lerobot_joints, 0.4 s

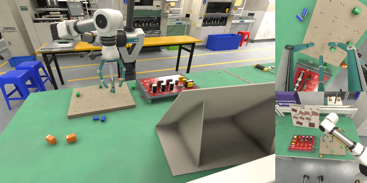R joints 131 45 -92 96 105 -101 -121, 697 -242 60, 0 0 -100, -99 12 0, 58, tips 0 -35 199, 31 18 200, -31 18 200. Torso joints 112. Base. Camera 1292 -308 398, -81 26 -53, 30 95 0
{"j1.pos": 130.9, "j2.pos": 45.3, "j3.pos": -91.6, "j4.pos": 95.5, "j5.pos": 105.4, "j6.pos": -101.3, "j7.pos": -121.4, "grip.pos": 33, "thumb_x.pos": 0.0, "thumb_y.pos": -35.1, "thumb_z.pos": 199.3, "index_x.pos": 30.5, "index_y.pos": 17.9, "index_z.pos": 199.5, "middle_x.pos": -31.0, "middle_y.pos": 18.0, "middle_z.pos": 199.9, "t1.pos": 111.7, "forward.pos": 0.0, "left.pos": 0.0, "turn_left.pos": 0.0}

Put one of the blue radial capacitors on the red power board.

{"j1.pos": 131.1, "j2.pos": 45.0, "j3.pos": -91.5, "j4.pos": 95.7, "j5.pos": 105.4, "j6.pos": -101.4, "j7.pos": -120.9, "grip.pos": 33, "thumb_x.pos": 0.0, "thumb_y.pos": -35.1, "thumb_z.pos": 199.3, "index_x.pos": 30.3, "index_y.pos": 18.2, "index_z.pos": 199.5, "middle_x.pos": -31.1, "middle_y.pos": 18.2, "middle_z.pos": 199.8, "t1.pos": 111.7, "forward.pos": 75.4, "left.pos": -67.4, "turn_left.pos": 0.1}
